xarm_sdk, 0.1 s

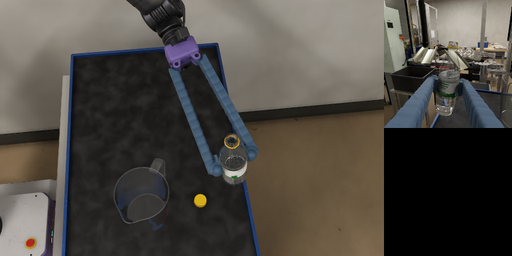R 971 -171 1094, 30 -92 -26, -95 -27 -15, 59. Camera 820 -535 1897, 8 49 -87, 99 -12 2
arm.set_servo_cartesian([970.9, -171.3, 1093.8, -150.6, -72.5, -102.2])
arm.set_gripper_position(262)

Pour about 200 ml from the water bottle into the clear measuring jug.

arm.set_servo_cartesian([961.8, -173.7, 1108.8, -131.6, -67.7, -121.1])
arm.set_gripper_position(221)
